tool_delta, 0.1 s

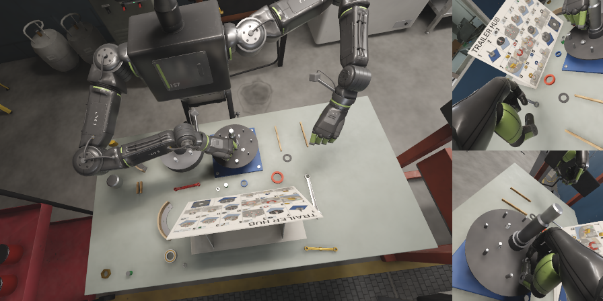R -95 827 354, 2 100 3, 100 -2 0, 2, tips 18 34 107, 18 57 108, 6 45 62, -10 42 56, -22 42 51. L 230 746 362, 1 100 0, 54 0 84, 8, tips 18 -30 106, 18 -63 108, 7 -43 74, -10 -40 66, -22 -39 60. Base. Camera 1761, -10 91 40, 99 11 0

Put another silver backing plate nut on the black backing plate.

R500500505500500500498t500506497i501493496m500500500r500500500l501499500 L500500500500500500499t500500500i500501500m500500500r500500500l501500499
